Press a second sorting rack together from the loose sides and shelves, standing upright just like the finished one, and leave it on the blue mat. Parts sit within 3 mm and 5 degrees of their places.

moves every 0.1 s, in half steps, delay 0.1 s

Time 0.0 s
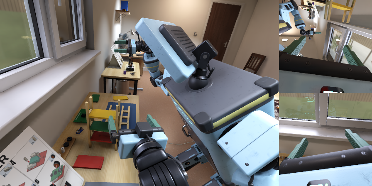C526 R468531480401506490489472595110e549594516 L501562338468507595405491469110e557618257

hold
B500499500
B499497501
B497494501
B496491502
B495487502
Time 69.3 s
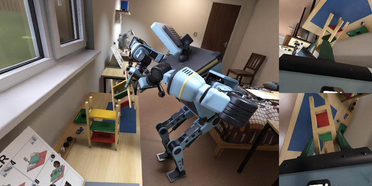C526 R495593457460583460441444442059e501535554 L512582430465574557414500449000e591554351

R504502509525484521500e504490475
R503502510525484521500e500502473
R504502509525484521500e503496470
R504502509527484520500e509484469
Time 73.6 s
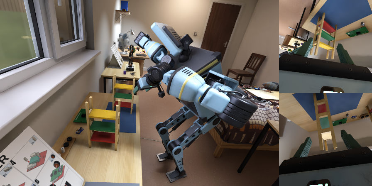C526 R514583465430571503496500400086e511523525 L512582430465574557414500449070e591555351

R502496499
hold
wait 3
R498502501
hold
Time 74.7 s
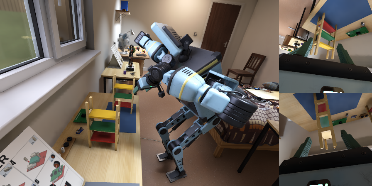C526 R514582465430571503496500400086e512523525 L512582430466574557414500449070e591555351

hold
hold
hold
hold
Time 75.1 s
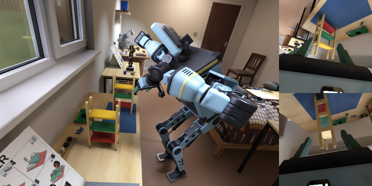C526 R514582465430571503496500400086e512523525 L512582430466574557414500449070e591555351

done
